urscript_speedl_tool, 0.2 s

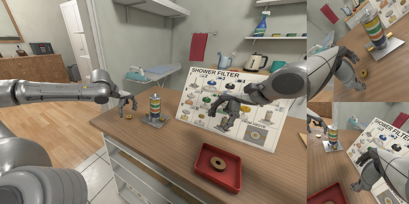R 252 279 375, -26 97 -2, -8 0 100, 68, tips 12 9 134, 26 92 136, 7 93 136, -11 43 71. L -139 357 556, 1 100 1, -58 2 -81, 75, tips 11 -5 134, 26 -97 136, 7 -96 135, -11 -43 71. Head 35 28. Camera 1283, 0 47 88, 100 0 0

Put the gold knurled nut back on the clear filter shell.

speedl(in_tool([0.000, 0.000, 0.000, 0.00, 0.00, 0.00]), a=5) # right
rq_move(89) # right
set_thumb([0.000, 0.000, 0.000]) # right
set_index([0.000, 0.000, 0.000]) # right
set_middle([0.000, 0.000, 0.000]) # right
set_ring([0.000, 0.000, 0.000]) # right
speedl(in_tool([0.000, 0.003, 0.067, 0.00, 0.00, 0.00]), a=5) # left
rq_move(69) # left
set_thumb([0.000, 0.000, 0.000]) # left
set_index([0.000, 0.000, 0.000]) # left
set_middle([0.000, 0.000, 0.000]) # left
set_ring([0.000, 0.000, 0.000]) # left
set_head([0.00, 0.00])
